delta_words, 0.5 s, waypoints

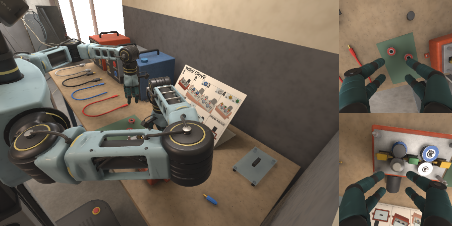R 0 491 515, 7 100 0, -73 5 68, 40, tips 19 -28 131, 19 28 131, -19 28 131, -19 -28 131. L -165 468 761, -2 100 -3, 38 -2 -93, 40, tips 19 28 131, 19 -28 131, -19 -28 131, -19 28 131. Base. Camera 1456, 3 58 81, 100 -6 0

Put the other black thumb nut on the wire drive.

R right 82 up 29 near 47 cw 2 tipleft 2t500500500i500500500m500500500r500500500 L right 53 down 25 near 8 tipnear 2 ccw 35 tipleft 1 open 1t500500500i500500500m500500500r500500500 B500500500
